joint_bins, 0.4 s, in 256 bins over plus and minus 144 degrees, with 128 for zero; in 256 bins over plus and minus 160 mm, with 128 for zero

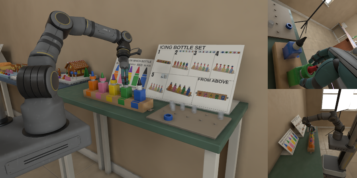R joints 129 -43 126 83 7 97 131, 440 33 117, 0 0 -100, -71 -71 0, 42, tips 13 12 104, 20 66 105, 5 67 105. Torso joints 510. Base. Camera -97 -661 329, 62 74 -28, 76 -65 -4

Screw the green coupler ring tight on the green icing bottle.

125 130 128 132 124 124 123 134 128 128 128 128 128 128 128 128 128 128 128 128 128
